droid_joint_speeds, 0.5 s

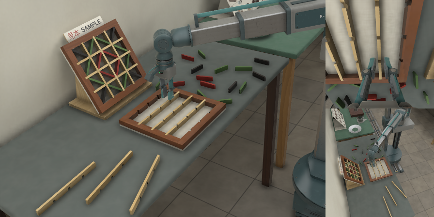R joints 49 85 140 154 1 -84 -50, 543 -570 55, 2 0 -100, 1 -100 0, 19. Torso joints 646. Camera 1592 309 910, -63 -54 -56, -61 79 -9

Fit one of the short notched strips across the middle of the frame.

[-0.28, 0.04, 0.069, 0.068, -0.01, -0.04, 0.19, 0.75, 0.000]
